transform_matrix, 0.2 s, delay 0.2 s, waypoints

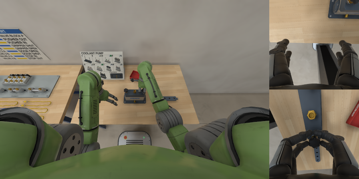R 474 -60 192, 0 1 -100, 100 -8 0, 0, tips 18 -11 142, 18 5 141, -18 24 146, -18 -23 146. L 334 200 262, 0 0 -100, 0 -100 0, 126, tips 18 74 147, 18 -74 147, -18 -74 147, -18 74 147. Base. Head 0 60. Camera 100 0 841, 50 0 -87, 0 -100 0
right matrix: 0.077 0.997 -0.001 0.474 0.997 -0.077 0.006 -0.060 0.006 -0.002 -1.000 0.192; gripper: 0.000; thumb: 0.018 -0.011 0.142; index: 0.018 0.005 0.141; middle: -0.018 0.024 0.146; ring: -0.018 -0.023 0.146
left matrix: 1.000 -0.001 -0.002 0.334 -0.001 -1.000 0.000 0.200 -0.002 0.000 -1.000 0.262; gripper: 0.126; thumb: 0.018 0.074 0.147; index: 0.018 -0.074 0.147; middle: -0.018 -0.074 0.147; ring: -0.018 0.074 0.147
base: 0.000 0.000 0.000
head: -0.001 1.046

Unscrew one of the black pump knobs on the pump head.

right matrix: -0.231 0.973 -0.004 0.469 0.973 0.231 0.005 -0.060 0.006 -0.002 -1.000 0.193; thumb: 0.019 -0.010 0.142; index: 0.018 0.003 0.140; middle: -0.018 0.003 0.139; ring: -0.018 -0.002 0.139
left matrix: 1.000 -0.001 0.000 0.334 -0.001 -1.000 0.000 0.200 0.000 0.000 -1.000 0.262
head: 0.000 1.044
